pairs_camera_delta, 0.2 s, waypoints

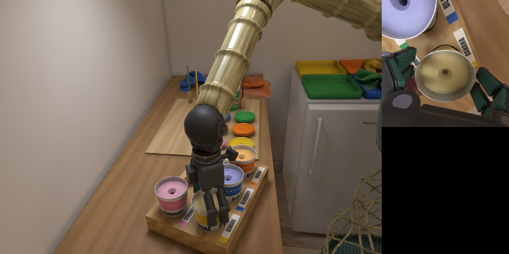R 48 197 712, 8 87 49, 26 46 -85, 104. Camera 1438, -8 -87 -49

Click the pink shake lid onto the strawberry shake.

position x=+0 y=-2 z=-1 rotation rx=+0.1 ry=+0.0 rz=+0.0
